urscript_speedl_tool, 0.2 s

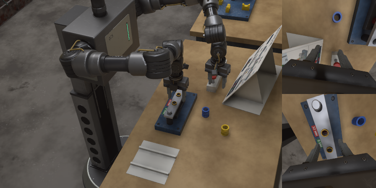R 59 1189 1299, 1 100 0, 92 0 -40, 60. L 259 1173 1359, 0 100 0, -84 0 55, 60. Base. Camera 1304, -6 66 75, 100 10 0

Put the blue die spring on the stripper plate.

speedl(in_tool([-0.145, 0.123, -0.075, 0.00, 0.00, 0.00]), a=5) # right
rq_move(116) # right
speedl(in_tool([0.000, 0.000, 0.000, 0.00, 0.00, 0.00]), a=5) # left
rq_move(117) # left
set_base([0.000, 0.000, 0.00])
